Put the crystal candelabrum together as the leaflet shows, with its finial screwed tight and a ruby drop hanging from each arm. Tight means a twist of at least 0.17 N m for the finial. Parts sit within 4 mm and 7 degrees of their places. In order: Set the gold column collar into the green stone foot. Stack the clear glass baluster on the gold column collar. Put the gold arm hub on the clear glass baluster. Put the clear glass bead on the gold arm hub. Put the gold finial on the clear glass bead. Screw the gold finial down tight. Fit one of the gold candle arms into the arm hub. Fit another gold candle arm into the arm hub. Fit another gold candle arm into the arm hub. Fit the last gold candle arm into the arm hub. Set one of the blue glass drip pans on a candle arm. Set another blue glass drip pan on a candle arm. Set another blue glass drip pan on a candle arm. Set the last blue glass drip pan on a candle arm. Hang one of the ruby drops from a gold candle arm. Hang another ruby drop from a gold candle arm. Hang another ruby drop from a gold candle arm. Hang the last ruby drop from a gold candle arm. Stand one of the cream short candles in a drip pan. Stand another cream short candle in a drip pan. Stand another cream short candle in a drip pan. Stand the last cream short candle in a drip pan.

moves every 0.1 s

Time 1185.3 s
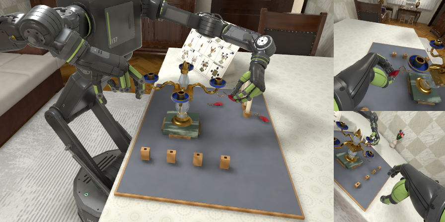C533 R473581387517599503597483516070t515504624i524589625m506589625r490540566l479539560e370555397 L563616451433573488478496597009t516467624i523444624m505442625r489457556l478458551e548581543

hold
L499501501
L498501501
L497502501
L497503502
L496503502
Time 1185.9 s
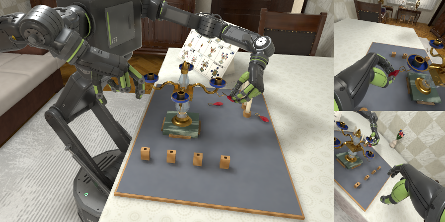C533 R473581387517599503597483516070t515504624i524589625m506589625r490540566l479539560e370555397 L562617451433573488478496597009t516467624i523444624m505442625r489457556l478458551e548582544

L495503502
L496503502
L497503501
L498503501
L498502501t498492498
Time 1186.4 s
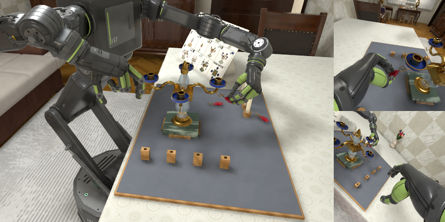C533 R473581387517599503597483516070t515504624i524589625m506589625r490540566l479539560e370555397 L560618451433573488478496597009t516467624i523444624m505442625r489457556l478458551e548583545

L499501502
hold
hold
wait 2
L499502501
L499503501
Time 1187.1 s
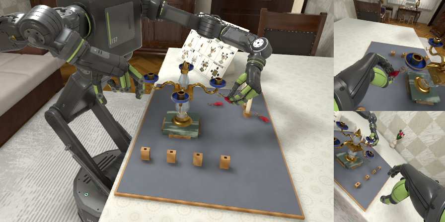C533 R473581387517599503597483516070t515504624i524589625m506589625r490540566l479539560e370555397 L560619451433573488478496597009t514468624i523444624m505442625r489457556l478458551e548583545

L499504501
hold
L500502501
hold
Lt500491498i499500501
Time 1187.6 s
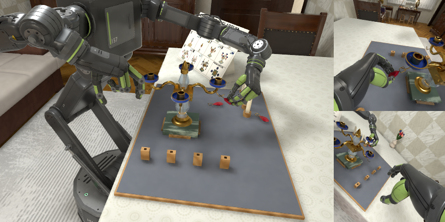C533 R473581387517599503597483516070t515504624i524589625m506589625r490540566l479539560e370555397 L560620451433573488478496597009t514468624i523444624m505442625r489457556l478458551e548584545

hold
hold
Lt502493498i500503499m501502501
Lt502495498
Lt500501502i501502501m501499504r501503510l501503509
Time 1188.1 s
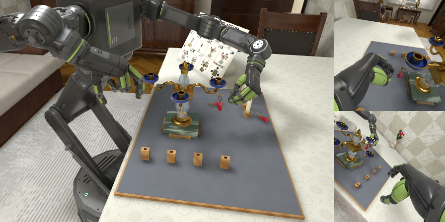C533 R473581387517599503597483516070t515504624i524589625m506589625r490540566l479539560e370555397 L560620451433573488478496597000t516458622i523446624m506448623r490457556l478459551e548584545

Lm500501502
Lt499501502i501503501
Lt500497501i500504500
Lt500496499i499502499m500503499l500499500
Lt501491497i499504498m500505498r500500498l500499498
